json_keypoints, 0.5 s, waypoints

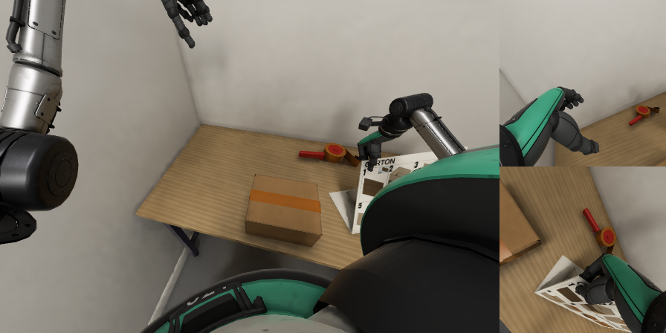R 270 -555 1041, -51 1 -86, 83 -24 -50, 0, tips 15 40 124, 21 51 125, 4 53 125, -13 53 122, -27 53 110. L 587 -116 1392, -6 -50 -86, -74 60 -29, 85, tips 15 3 124, 21 -97 125, 4 -97 125, -12 -97 122, -27 -96 106. Base. Camera 75 -30 1476, 61 -26 -75, -39 -92 0
{"right": {"points": [331.5, -556.0, 1144.3, 261.6, -552.3, 1046.3, 278.2, -557.2, 1036.3], "thumb": [15.1, 39.9, 124.1], "index": [21.3, 50.7, 125.4], "middle": [4.2, 52.8, 125.2], "ring": [-12.9, 53.4, 121.9], "little": [-26.8, 53.3, 110.0]}, "left": {"points": [595.1, -56.0, 1496.1, 548.4, -84.4, 1377.1, 626.6, -147.4, 1407.8], "thumb": [15.1, 3.2, 124.4], "index": [21.0, -96.6, 125.3], "middle": [3.7, -96.9, 125.3], "ring": [-12.4, -97.1, 121.6], "little": [-27.2, -96.1, 106.5]}, "base": [0.0, 0.0, 0.000]}

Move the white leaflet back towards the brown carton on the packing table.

{"right": {"points": [336.4, -538.6, 1154.6, 266.2, -535.4, 1056.8, 282.8, -540.5, 1046.8], "thumb": [22.0, 82.2, 98.1], "index": [18.1, 24.9, 111.2], "middle": [4.1, 45.4, 121.3], "ring": [-11.9, 47.4, 119.1], "little": [-24.0, 47.8, 108.0]}, "left": {"points": [595.0, -56.3, 1496.1, 548.4, -84.8, 1377.2, 626.3, -147.6, 1407.7], "index": [20.9, -96.7, 125.3], "middle": [3.7, -97.0, 125.3], "ring": [-12.3, -97.2, 121.6], "little": [-27.5, -97.9, 105.7]}, "base": [0.0, -0.2, 0.000]}
